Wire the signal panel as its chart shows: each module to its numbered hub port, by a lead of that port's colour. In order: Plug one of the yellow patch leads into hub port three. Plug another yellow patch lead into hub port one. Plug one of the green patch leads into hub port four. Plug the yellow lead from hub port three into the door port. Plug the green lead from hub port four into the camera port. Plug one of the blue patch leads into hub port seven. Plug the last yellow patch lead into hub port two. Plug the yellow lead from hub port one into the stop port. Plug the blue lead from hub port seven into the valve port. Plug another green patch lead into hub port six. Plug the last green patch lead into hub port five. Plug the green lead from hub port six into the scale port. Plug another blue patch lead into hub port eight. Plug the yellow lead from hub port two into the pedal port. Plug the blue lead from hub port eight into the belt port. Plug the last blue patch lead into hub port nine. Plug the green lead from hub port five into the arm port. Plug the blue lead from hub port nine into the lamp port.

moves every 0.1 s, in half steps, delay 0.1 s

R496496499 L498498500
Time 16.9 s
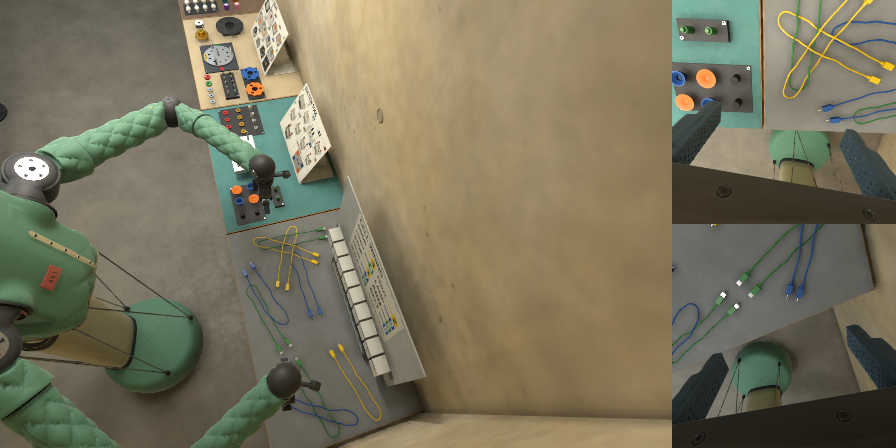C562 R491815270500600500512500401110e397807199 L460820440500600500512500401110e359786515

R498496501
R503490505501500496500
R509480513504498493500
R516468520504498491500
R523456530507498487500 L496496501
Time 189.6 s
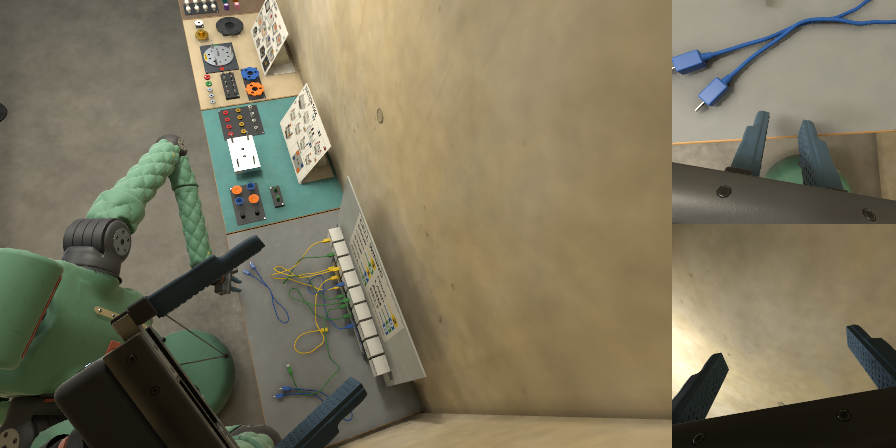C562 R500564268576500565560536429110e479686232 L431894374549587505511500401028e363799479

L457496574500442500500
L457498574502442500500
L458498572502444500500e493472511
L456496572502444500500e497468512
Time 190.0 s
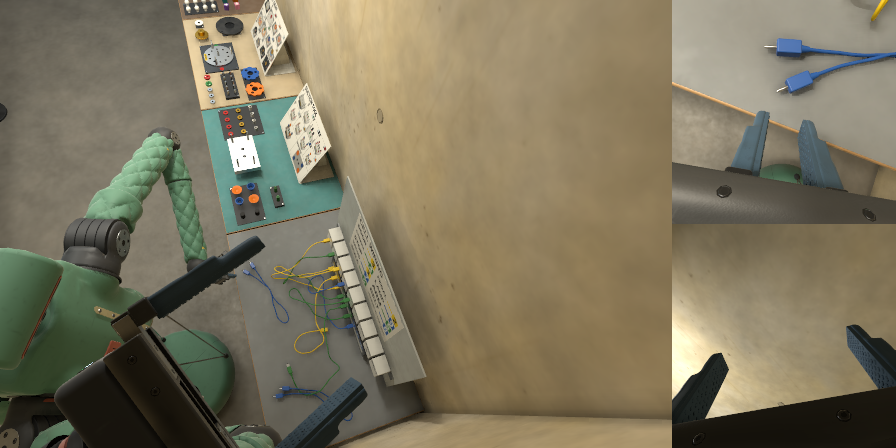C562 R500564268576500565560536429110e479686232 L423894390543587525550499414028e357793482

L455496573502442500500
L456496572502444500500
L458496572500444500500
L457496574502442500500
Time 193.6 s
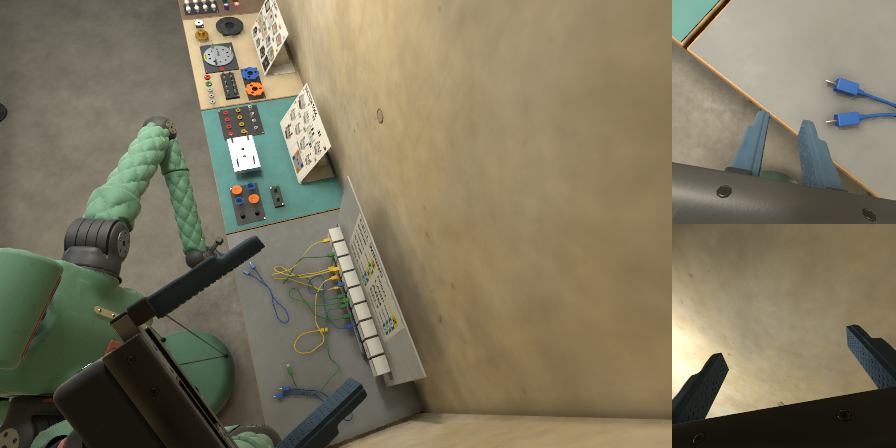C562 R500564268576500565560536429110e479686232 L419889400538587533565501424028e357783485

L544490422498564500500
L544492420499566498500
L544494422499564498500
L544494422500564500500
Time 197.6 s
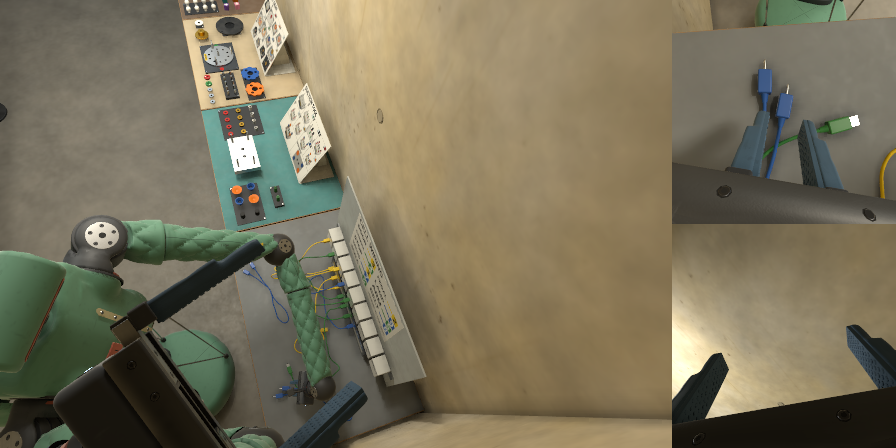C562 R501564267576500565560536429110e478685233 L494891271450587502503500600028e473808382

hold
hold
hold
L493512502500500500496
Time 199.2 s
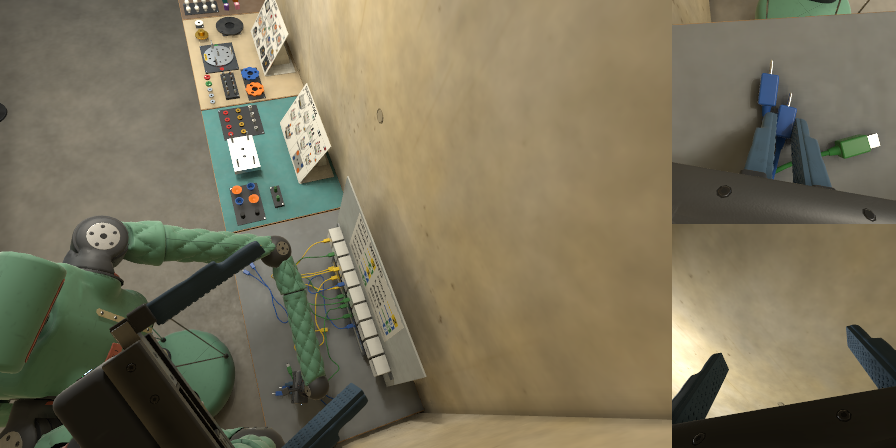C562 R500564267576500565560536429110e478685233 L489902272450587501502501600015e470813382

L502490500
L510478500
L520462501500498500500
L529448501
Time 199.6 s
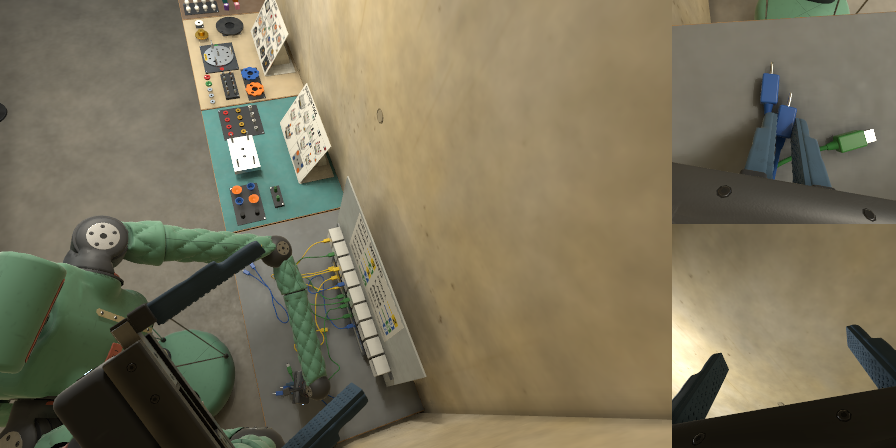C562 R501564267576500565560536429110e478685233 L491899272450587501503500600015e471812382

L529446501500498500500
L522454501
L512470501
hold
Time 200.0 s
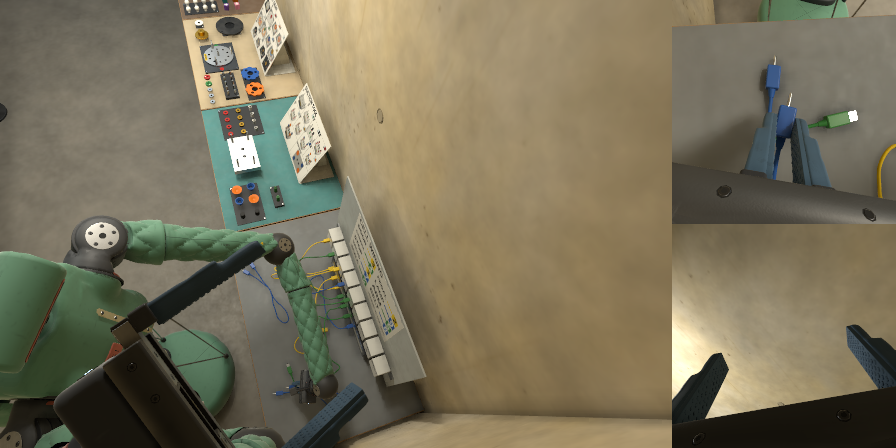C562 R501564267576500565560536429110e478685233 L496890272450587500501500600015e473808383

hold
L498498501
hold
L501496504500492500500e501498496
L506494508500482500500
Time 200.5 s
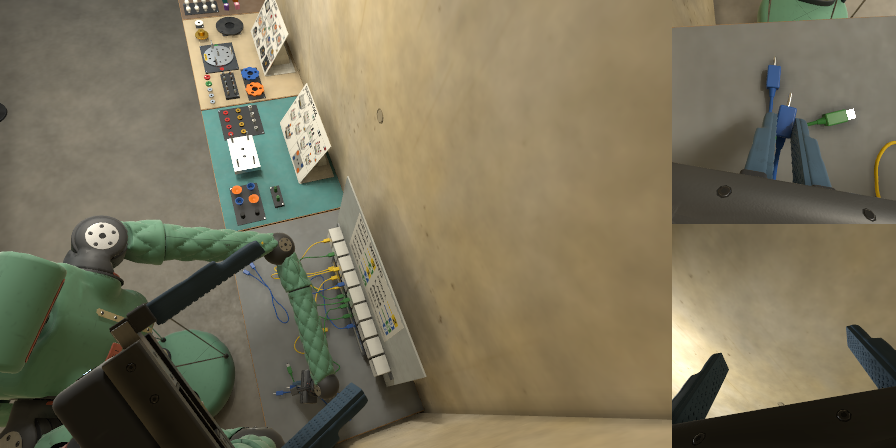C562 R500564267576500565560536429110e478685233 L497889272450586500501500600015e473807383

L513488515500468500500
L518486521500452500500
L524482527500440500500
L528482529498434500500e476508564
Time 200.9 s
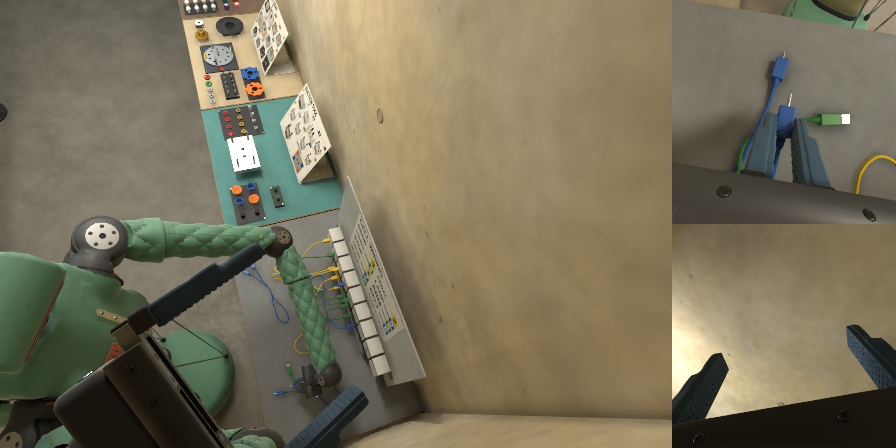C562 R501564267576500565560536429110e478685233 L500887275452587487474500597015e471807390

L528482529498432500500e474506564
L528486528500434500500e471506559
L528488528500434500500e470508554
L529490526500432500500e470508554
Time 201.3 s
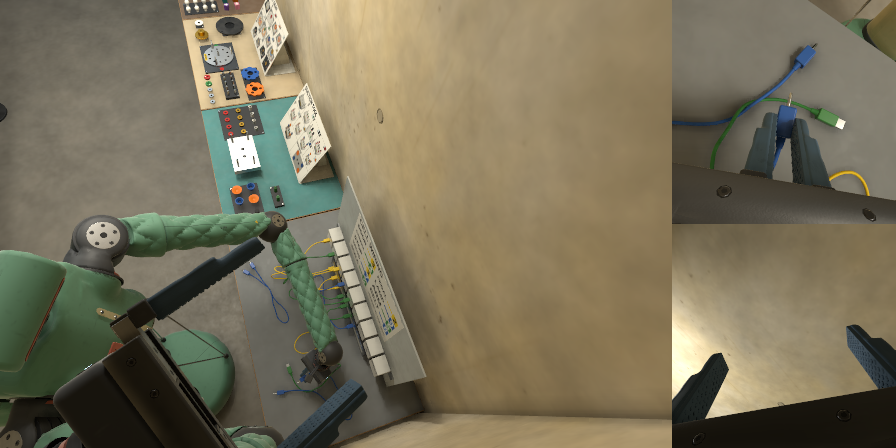C562 R500564268576500565560536429110e478685233 L506884281463586466432500573015e465808405

L529490526500434500500
L530492528500432500500
L529492526500434500500
L530494528500432498500
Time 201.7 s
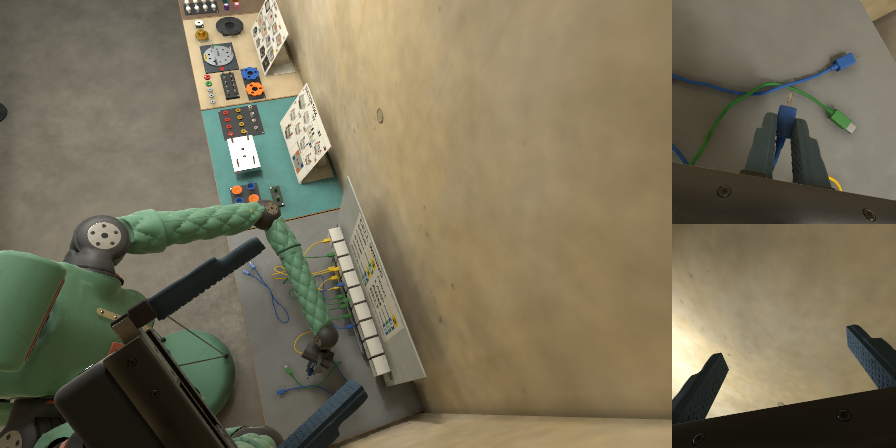C562 R500564268576500565560536429110e478685233 L513883287483587453406500533015e458809417

L528498528500432498500
L529498526500434500500e478508523
L531496526500434500500e481508518
L529496526500434500500
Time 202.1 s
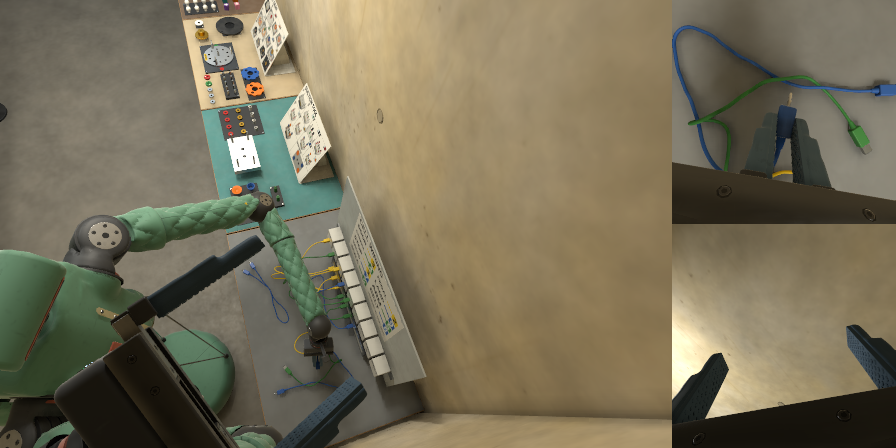C562 R500564268576500565560536429110e478685233 L519882293507586450401500486015e452810426

L528500528500432500500
L528498528500432498500
L528498528500432498500
L528498528500434500500
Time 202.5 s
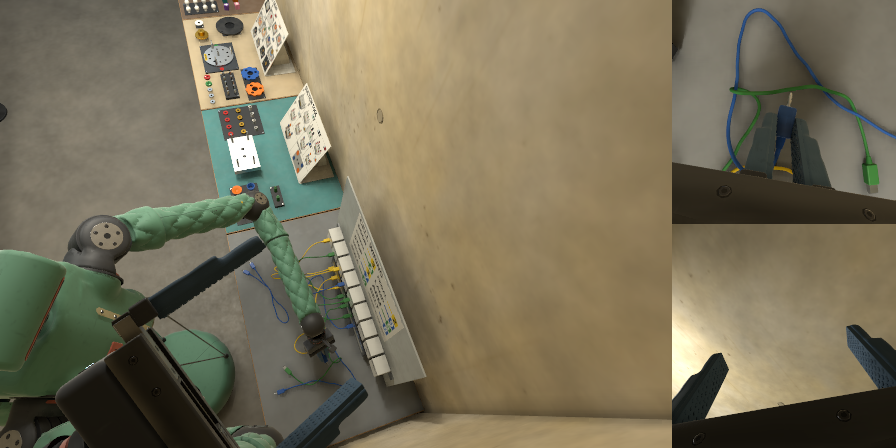C562 R501564268576500565560536429110e478685233 L526883299529586459419500441015e446814429

L529500526502434500500
L529500526502432500500
L528502528502432499500e497538462
L528502529502432499500e502534459
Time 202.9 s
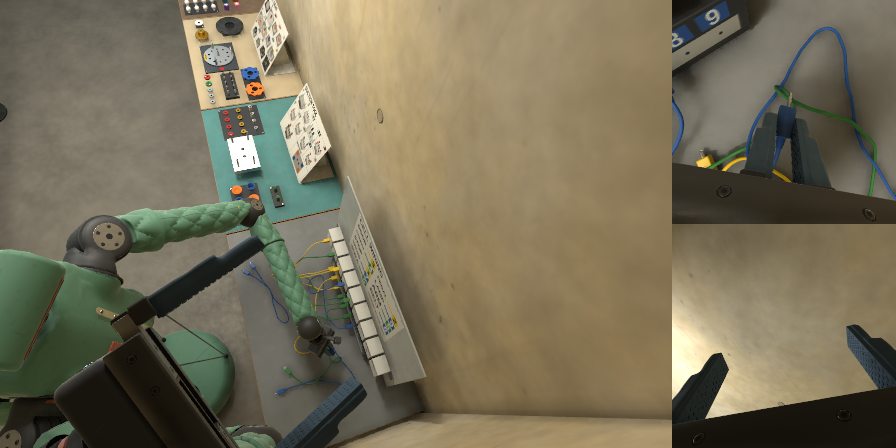C562 R500564268576500565560536429110e478685233 L532883306544587477455499411015e442822426

L526504527500432500500e504536451
L526504527500434500500e505536448
L528508528502434500500e508534440
L530514528502436500500e513530437
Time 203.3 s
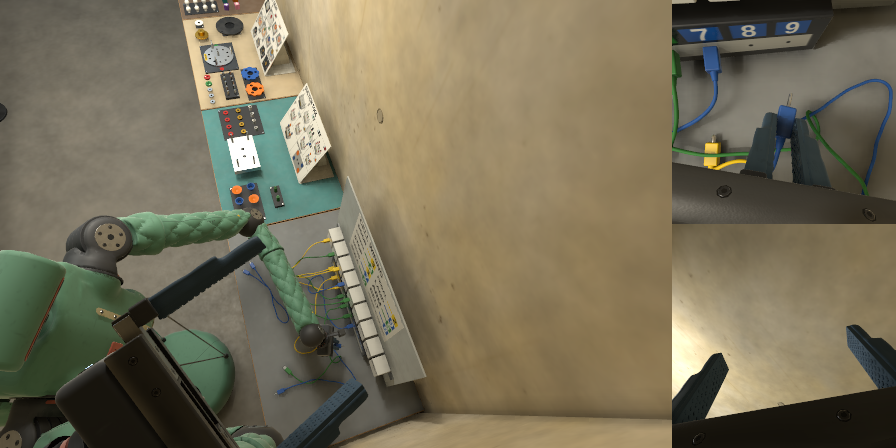C562 R501564268576500565560536429110e478685233 L538884312550587500502499400015e441829419

L532528522502452500500
L531548516502474500500
L530550513502490499500
L530532511
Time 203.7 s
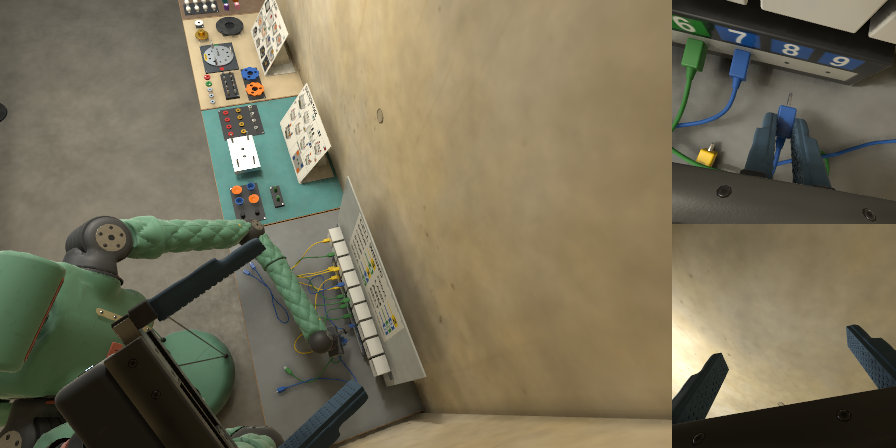C562 R501564267576500565560536429110e478685233 L545892317547587515531500405015e443835409

L523508508
L512498503
hold
L498496500500500500500
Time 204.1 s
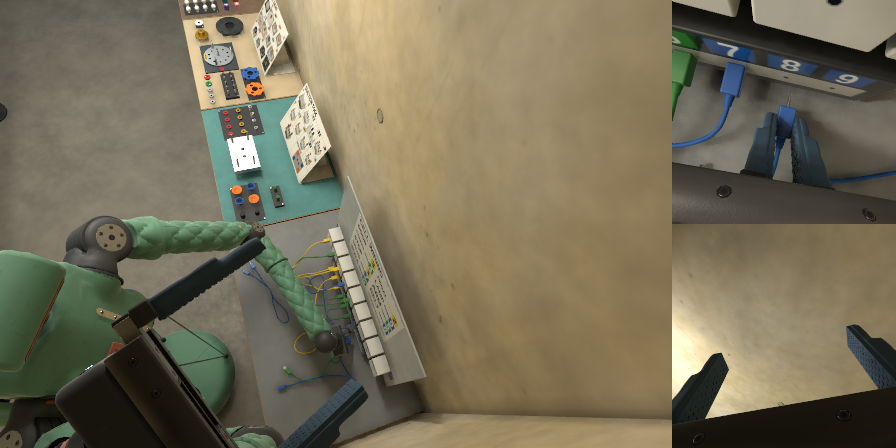C562 R500564268576500565560536429110e478685233 L550895318548586516531500405015e443835407

hold
hold
L502498507500500498500
L509496515501500496500
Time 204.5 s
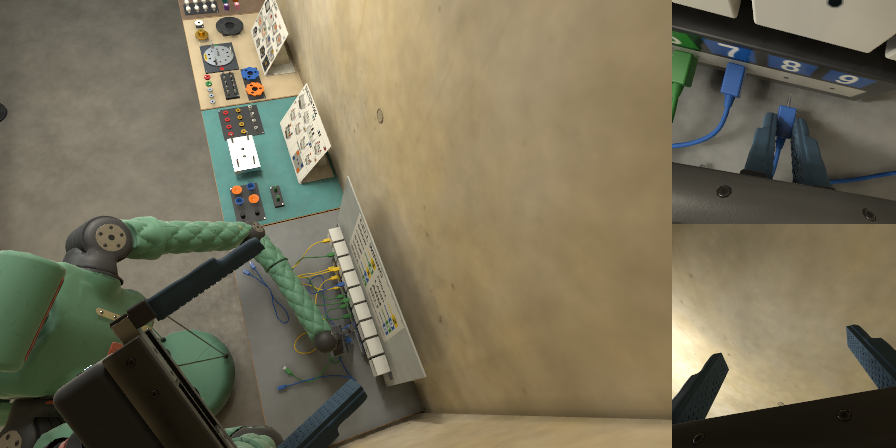C562 R500564268576500565560536429110e478685233 L550895318548587516531500405015e443835407

L511496513
L512496509
L515496506
L517496504e518490486
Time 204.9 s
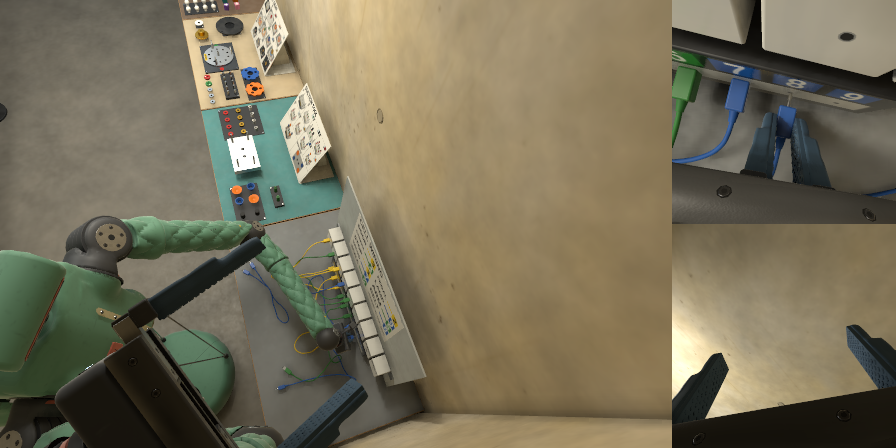C562 R500564268576500565560536429110e478685233 L552895321549586516531500405015e443835408

L523496506
L521498505
L516498504
hold
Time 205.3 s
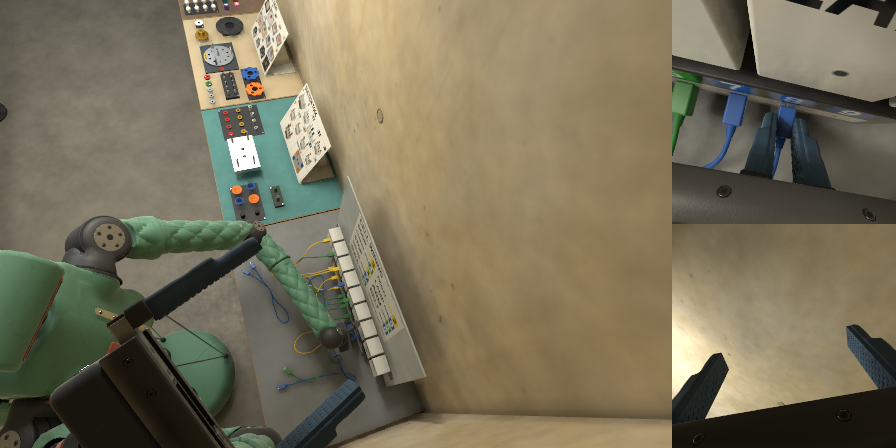C562 R500564268576500565560536429110e478685233 L555895322548586516531500405015e445833407

L504498501
L500498500
L498498500
L497498497
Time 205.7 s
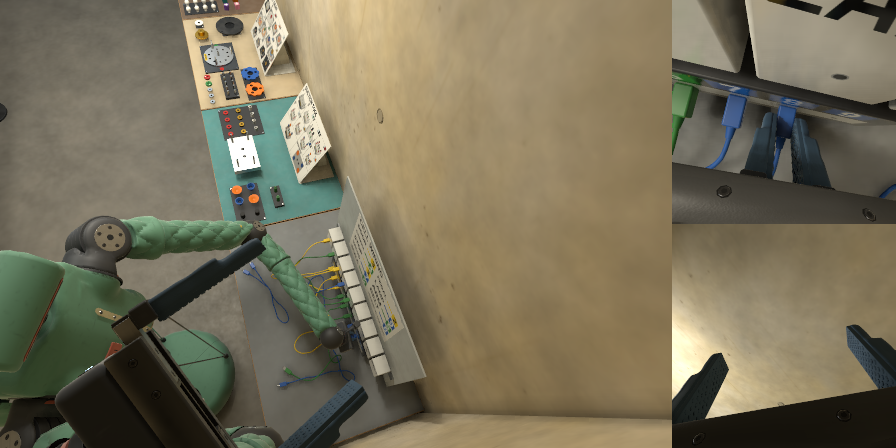C562 R501564268576500565560536429110e478685233 L555895322549586516531500405015e445833407

hold
hold
L497498497500502500516
hold
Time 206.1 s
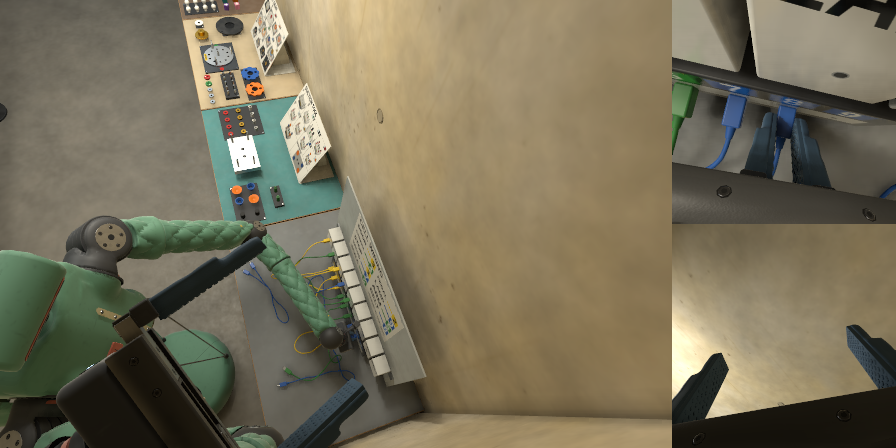C562 R501564268576500565560536429110e478685233 L555895322549586516531500405015e445833408

L497498497500500500500
hold
L492488498
L484472496
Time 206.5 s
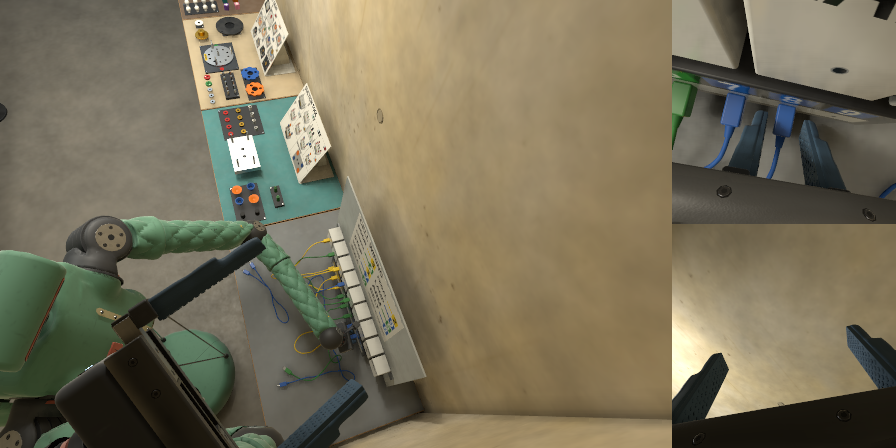C562 R501564268576500565560536429110e478685233 L555895322549586516531500405031e445834407

L468456494500502500500
L450442494500504502500
L427446503498508508500e489486538
L407464518497516514500e476484558
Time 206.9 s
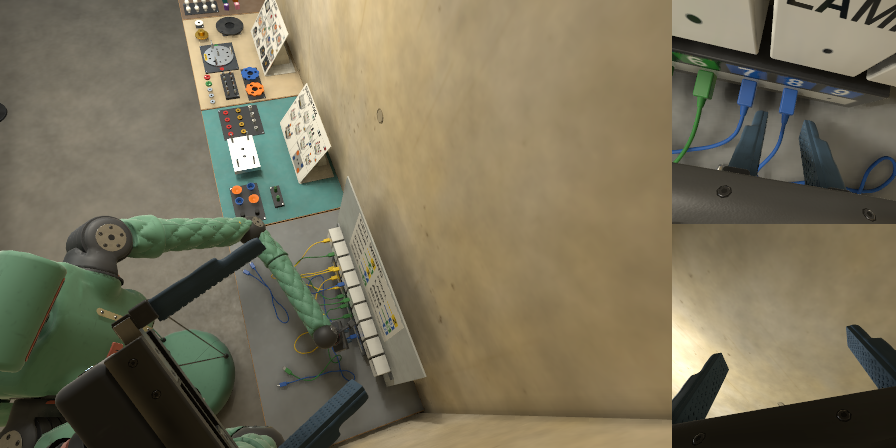C562 R501564268576500565560536429110e478685233 L548886321549586515529500404031e443833411

L395482532498522518500e462486571
L389490535497524520500e458486572
L399502533497522520500
L430522526498518516500
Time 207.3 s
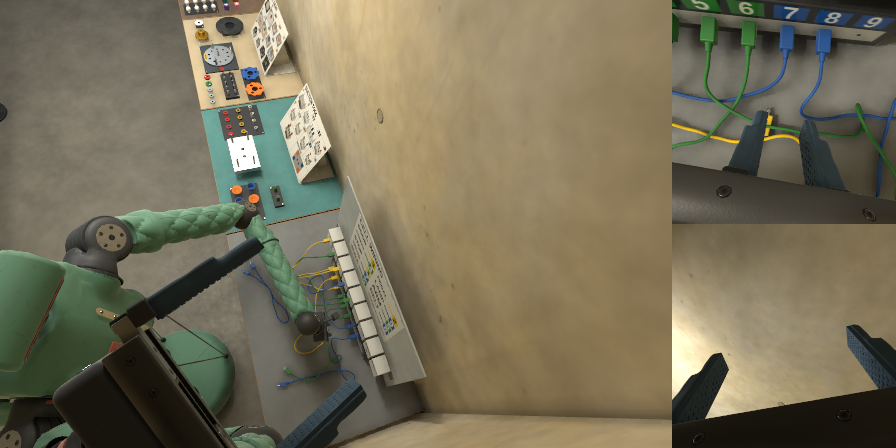C562 R500564268576500565560536429110e478685233 L526882327540592506514500401031e435829427

L459538515499512512500
L490540506
L504530499
hold
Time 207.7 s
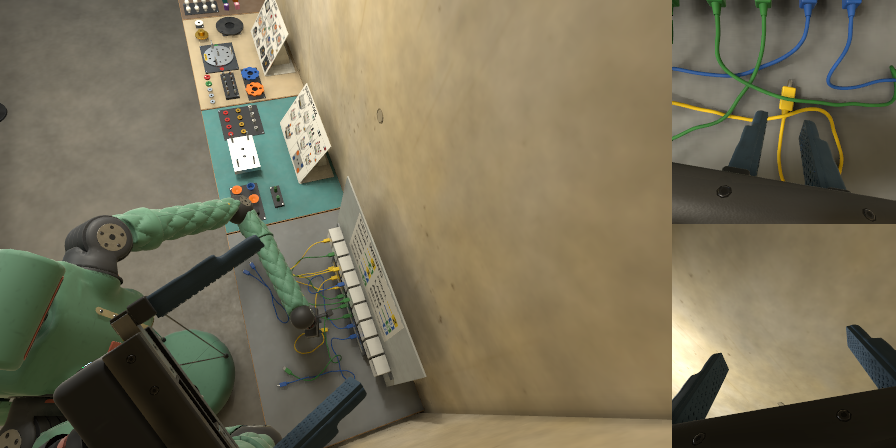C562 R500564268576500565560536429110e478685232 L520890330534594503507500400031e430829432

L498500500
hold
hold
hold
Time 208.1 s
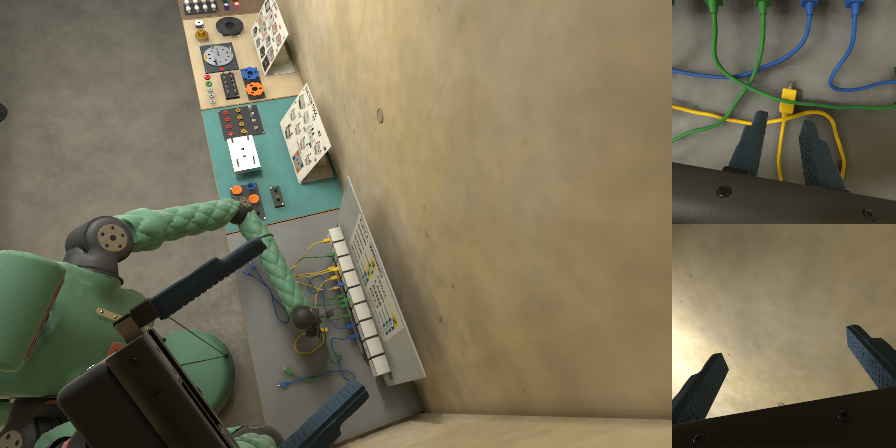C562 R501564268576500565560536429110e478685233 L520891330534594503507500400031e429830432

hold
L499498494
hold
hold
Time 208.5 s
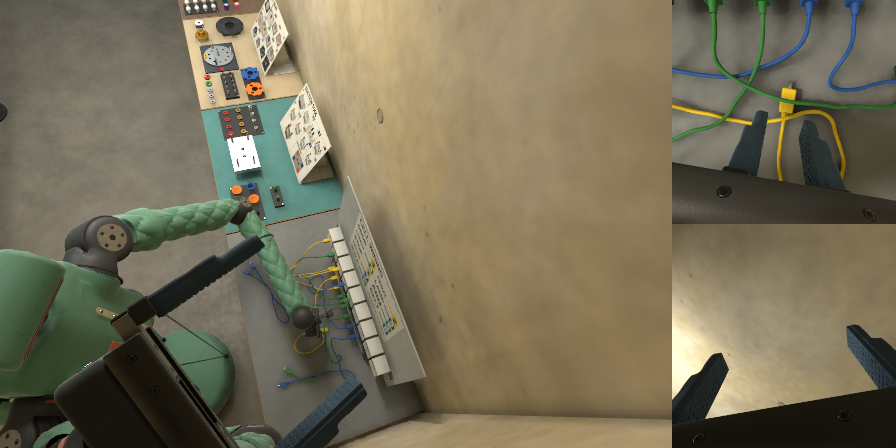C562 R500564268576500565560536429110e478685233 L520891330534594503507500400031e429830432

hold
hold
L508496500499500506494
L521498499498498516500
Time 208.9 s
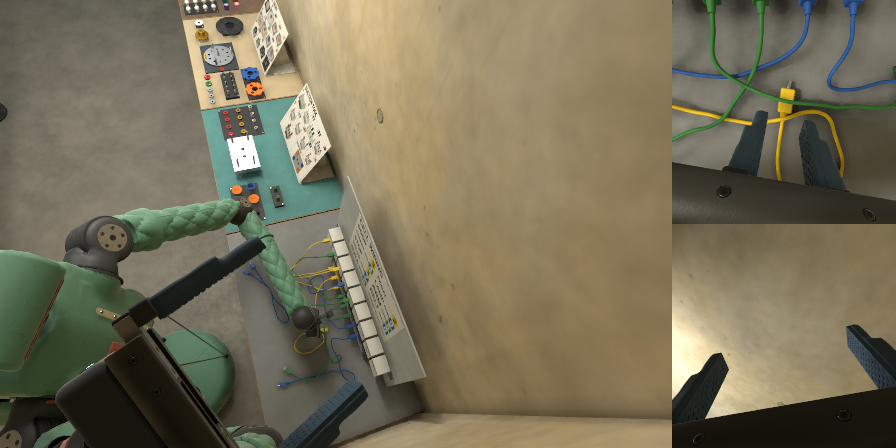C562 R500564268576500565560536429110e478685233 L520891330533594503507500400031e430830432

L539500499497496530500
L548506499497494536500e558488446
L539522499497496528500
L523542499498498516500
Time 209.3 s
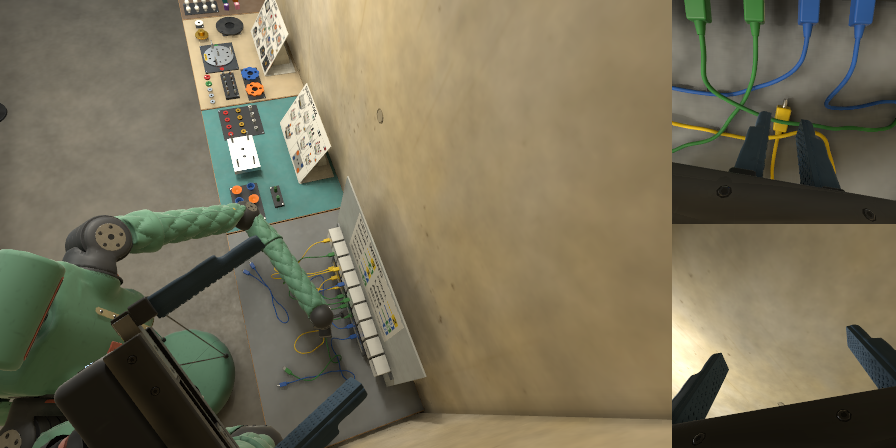C562 R501564268576500565560536429110e478685232 L529892330513599501511500401025e437828425

L502552499
L492540498
L480522497
L474506498
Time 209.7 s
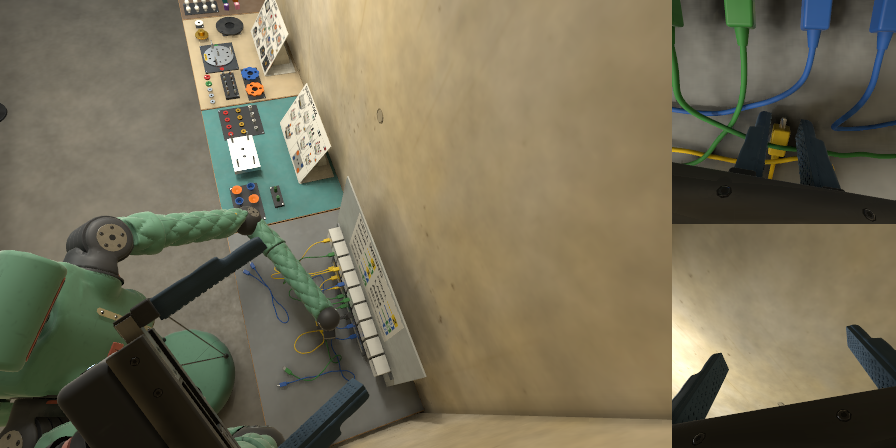C562 R500564268576500565560536429110e478685233 L530902330509600500511499401025e438831421

L472498497
L474498496
L483498496
hold
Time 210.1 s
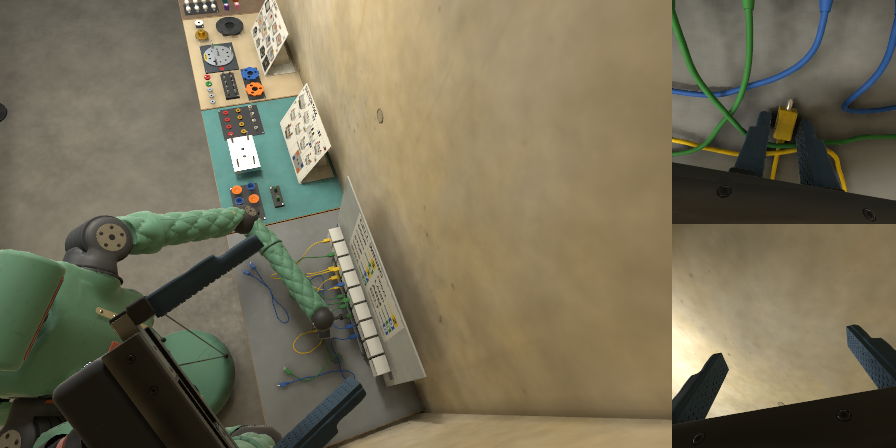C562 R500564268576500565560536429110e478685233 L525902330509600500511499401025e436832423

hold
hold
L497496497502500500490
L497496497502500500490
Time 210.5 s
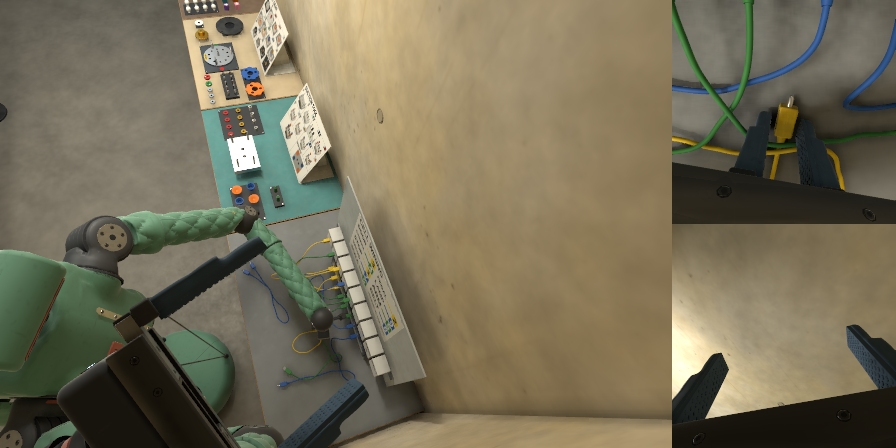C562 R501564268576500565560536429110e478685233 L524902330509600500511499401025e435832423

L499496498500500500490
L498498500500500500492
L498498500500500500492
L497496497500500500492
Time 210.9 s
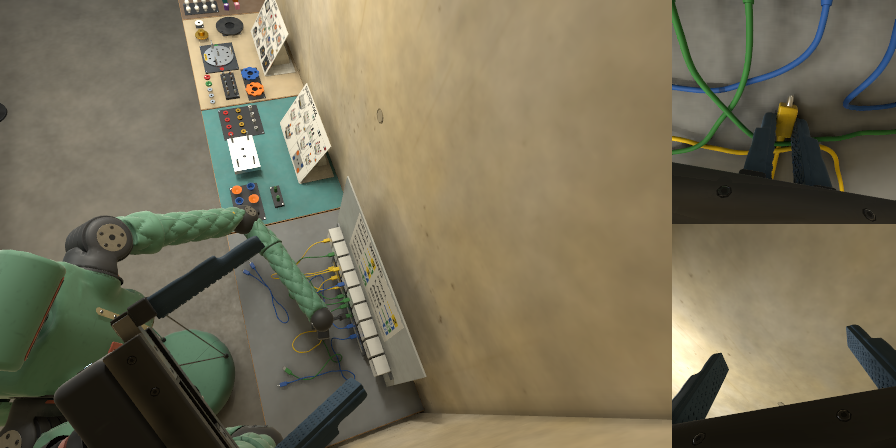C562 R500564268576500565560536429110e478685233 L524902330509600501510500401016e435832423

hold
hold
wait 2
L506480499500500498500
L516460500499500494500
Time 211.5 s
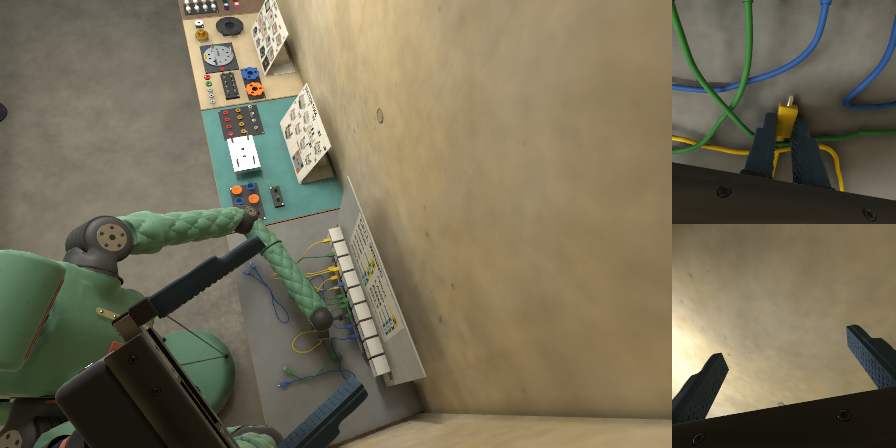C562 R500564268576500565560536429110e478685233 L524902330509600501510500401015e435832423

L529438501501498478500e517478508
L531426501504498466500
L531410501504492476500
L527400500501484494500
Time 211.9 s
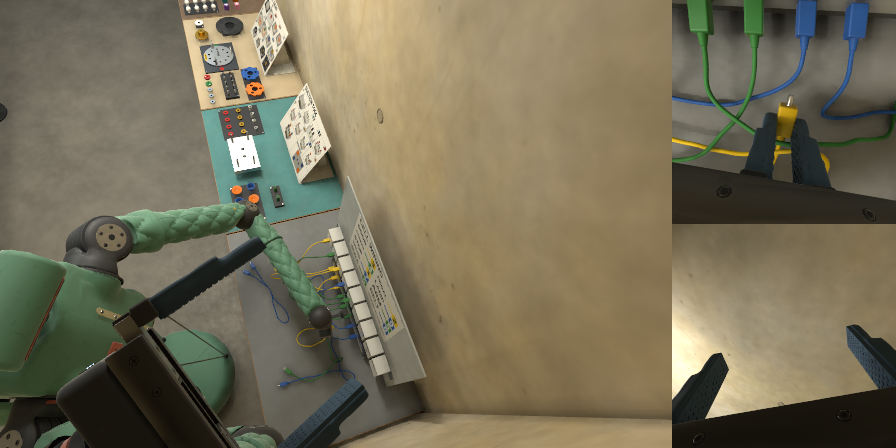C562 R501564268576500565560536429110e478685233 L530889330525597503512500401015e437828426

L523396499498476516500
L523402499495472530500
L536442505493478527500e549478460
L547488511496488516500
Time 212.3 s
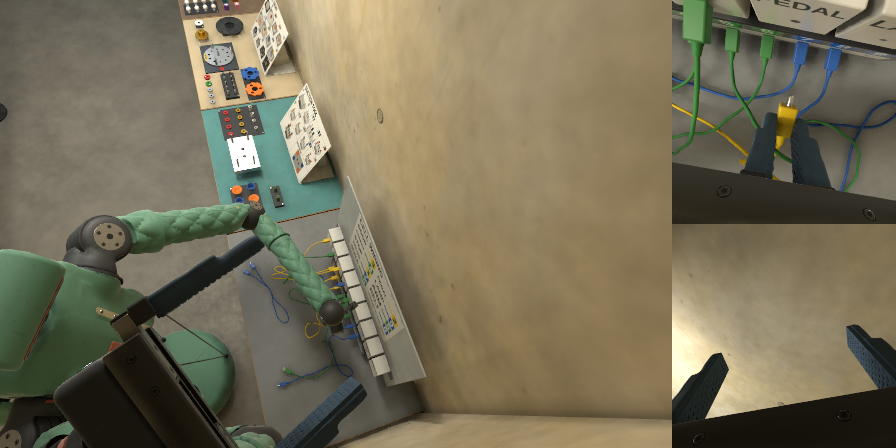C562 R500564268576500565560536429110e478685232 L536870331513599503528500404015e443824423

L546508513
L534506510
L519500507
hold
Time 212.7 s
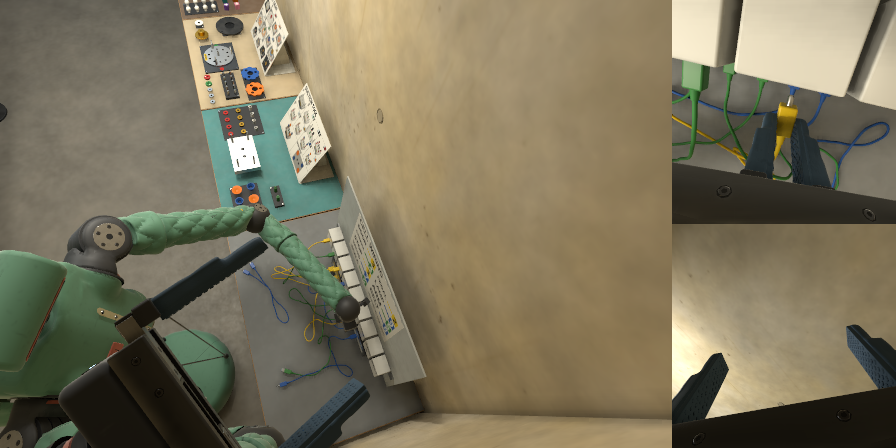C562 R501564268576500565560536429110e478685233 L545871334508600503531500405015e448821420

hold
hold
L502498507
L507496512
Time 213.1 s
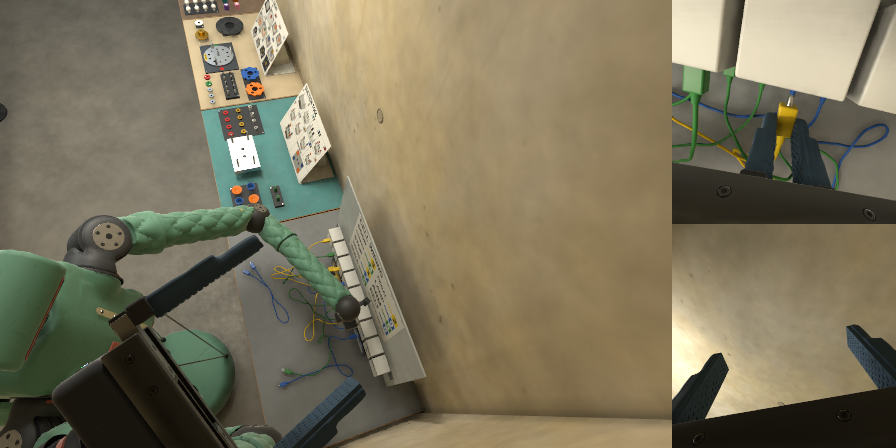C562 R500564268576500565560536429110e478685233 L545871334509600503531500405015e448821419

L509494513
L511496507
L511496505
L512496503
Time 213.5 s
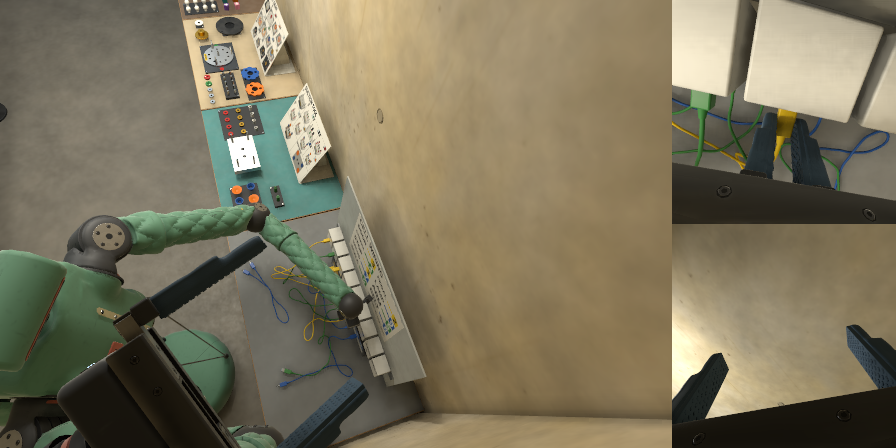C562 R501564268576500565560536429110e478685233 L548871336509600503531500405015e448820420

L516496504
L517498504
L516498504
hold
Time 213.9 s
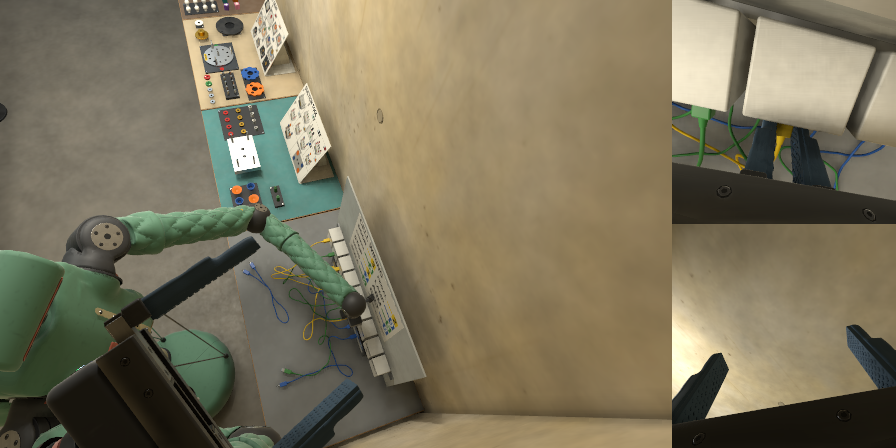C562 R500564268576500565560536429110e478685233 L550871337508600502531500405015e450820419

L502498500500500498500
L498498500
L497498497
L495498497
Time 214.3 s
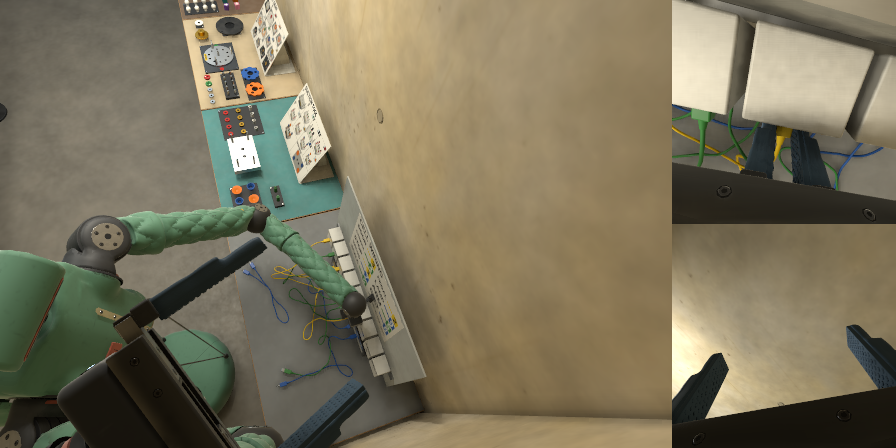C562 R501564268576500565560536429110e478685233 L550871337508600502531500405015e450820419

hold
hold
hold
hold
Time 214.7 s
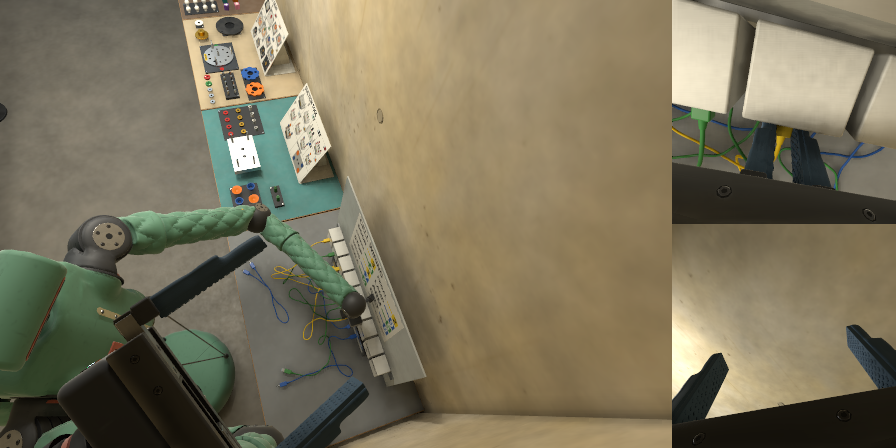C562 R501564268576500565560536429110e478685233 L550871337509600503531500405015e449820419

L497498497502500500516
hold
hold
hold
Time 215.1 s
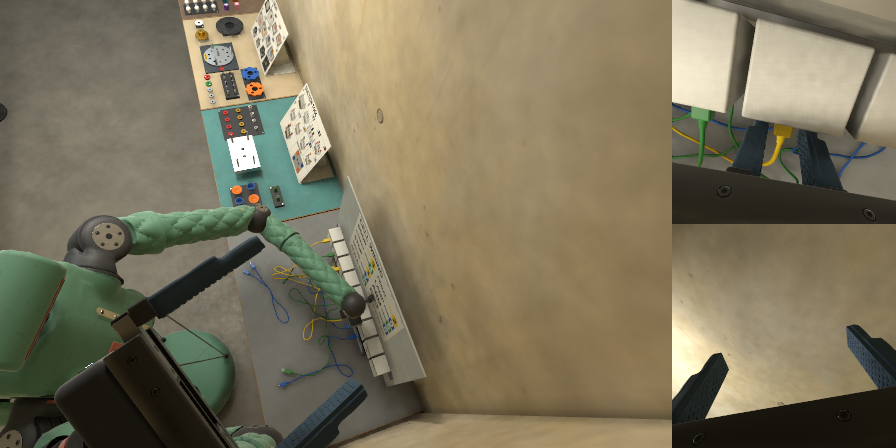C562 R500564268576500565560536429110e478685233 L550871337509600503531501405031e449820419

L497494497
L495478497
L493460496500502500500
L490442491500508500500e516478500
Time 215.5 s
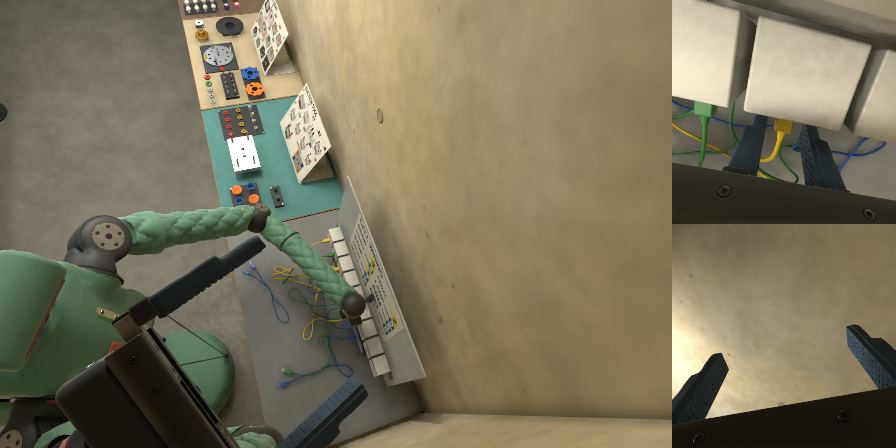C562 R501564268576500565560536429110e478685233 L549869337508600503531501405031e449820419

L483438486500518498500e516474504
L471462474500536498500
L461492464501554496500
L459512457499562496500
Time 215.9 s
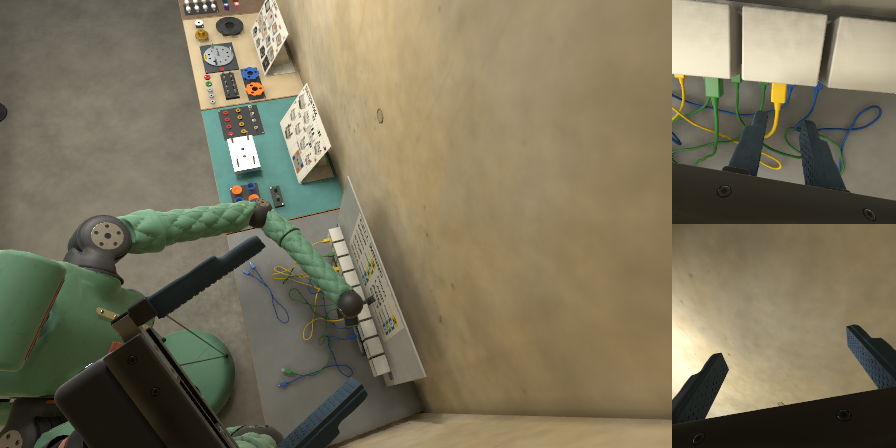C562 R500564268576500565560536429110e478685233 L545860333510599502512500401031e451815422

L461512458499562496500
L459514457499564496500
L460514459497564495500
L457514457497564495500e503494503
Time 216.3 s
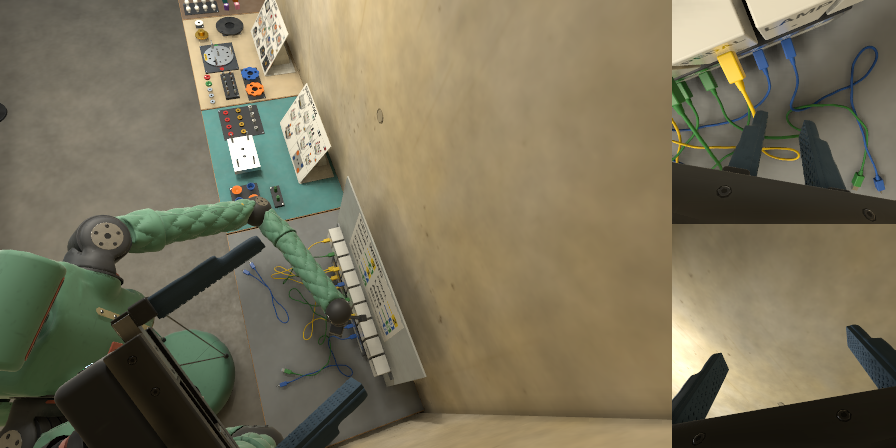C562 R500564268576500565560536429110e478685233 L537863325513599496467500406031e449815424

L459512457497562495500e506494499
L457510457497564495500
L459512459497564497500
L459512457494562499500
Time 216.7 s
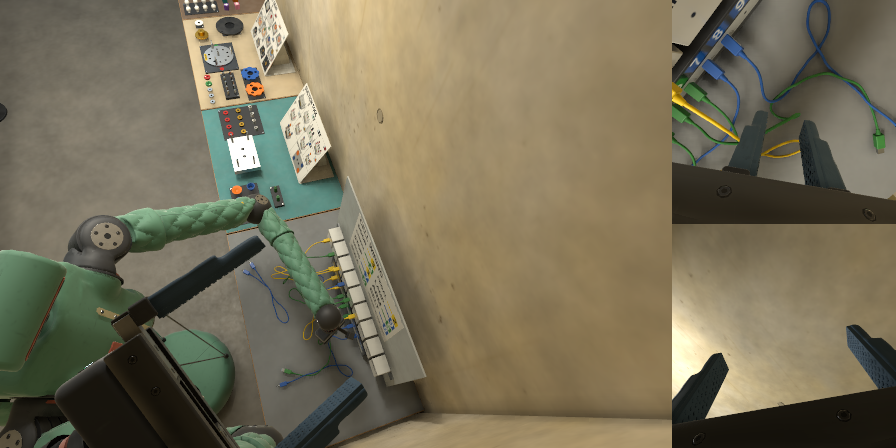C562 R500564268576500565560536429110e478685233 L529866316513598488428501431031e449814426

L459514457494562499500
L457514457494564499500
L457512457494564499500
L457512457494564499500
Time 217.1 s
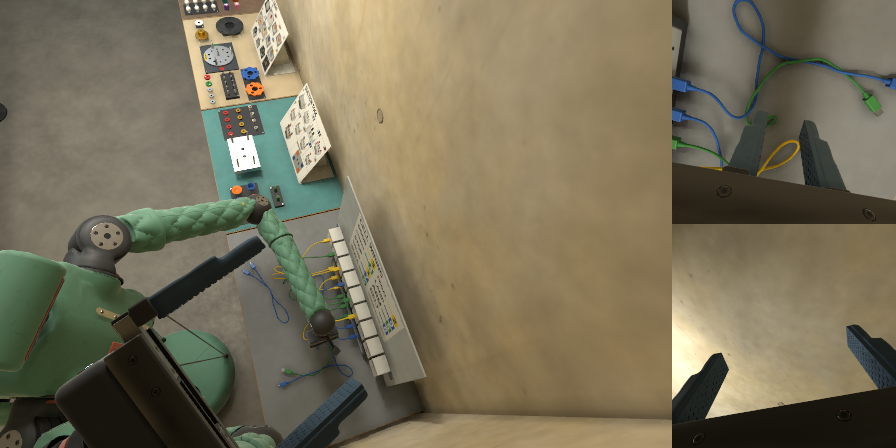C562 R500564268576500565560536429110e478685233 L521870307506598479405500470031e449814425

L459512459496562499500
L459512459496562499500
L459512459496562501500e522496470
L459512457493564502500
